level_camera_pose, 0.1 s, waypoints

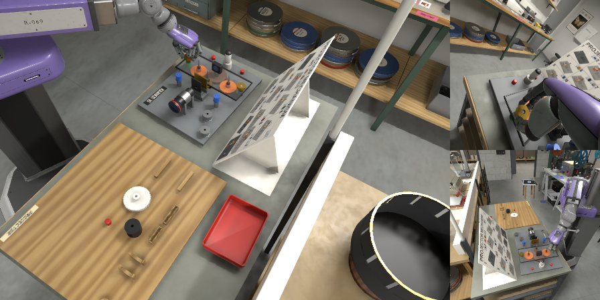R -81 777 915, -1 100 -1, 100 1 -2, 21, tips 16 30 121, 24 66 123, 6 66 122, -8 28 67, -17 30 58. Base. Camera 842, 5 83 56, 100 -6 0
R480694479499600499600501498021t500500500i500500500m500500500r500500500l500500500 B500500500

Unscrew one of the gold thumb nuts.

R480694479499600500576501565006t500516494i498490498m500492497r500500498l500500499 B500500499
